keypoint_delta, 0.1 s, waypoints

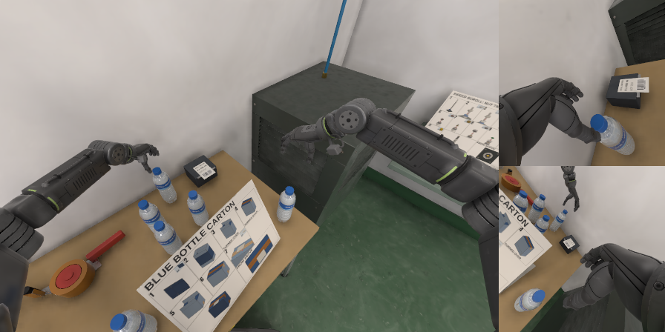R 140 421 436, -3 100 7, -85 -6 52, 68, tips 13 -1 104, 18 80 105, 3 79 105, -10 80 102, -23 79 90. L -369 552 532, 11 99 13, -3 13 -99, 68, tips 13 2 105, 18 -80 105, 3 -79 105, -10 -80 102, -23 -81 90. Base. Head 1 47. Camera 794, 0 73 68, 100 0 0

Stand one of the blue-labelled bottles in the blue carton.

R498499497500499501501499502t500500500i500500500m500499500r500500500l499502499 L499499498500500505499501496t500500500i500500500m500500500r500500500l500500501 E499500
